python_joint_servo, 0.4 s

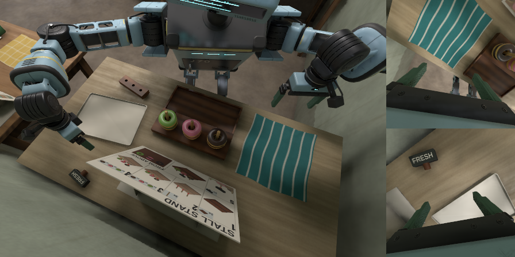R joints 145 71 -103 93 94 -95 58, 514 -483 911, 4 -3 -100, -60 -80 0, 103. L joints 145 57 -78 119 -64 110 -112, 403 260 1026, 0 0 -100, 0 -100 0, 110. Torso joints 304. Base. Camera 734 -59 1509, -42 -1 -91, -4 100 0
right.servo_j([2.527, 1.241, -1.799, 1.617, 1.647, -1.657, 1.004])
right.gripper.move(0.103)
left.servo_j([2.525, 0.996, -1.353, 2.082, -1.119, 1.913, -1.954])
left.gripper.move(0.110)
torso.move(0.304)
base.move(0.000, 0.000, 0.000)

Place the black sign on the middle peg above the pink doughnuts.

right.servo_j([2.528, 1.240, -1.798, 1.620, 1.646, -1.658, 1.008])
left.servo_j([2.524, 1.000, -1.352, 2.083, -1.119, 1.913, -1.957])
base.move(0.015, -0.026, 0.051)
